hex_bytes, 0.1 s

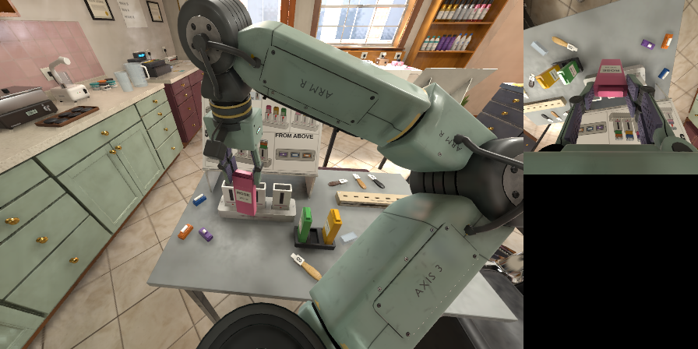R -40 251 296, 5 99 12, -95 1 31, 49. Base. Camera 537, 0 65 76, 100 0 0

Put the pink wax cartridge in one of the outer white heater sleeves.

7108C38017F6802725AB1800800800
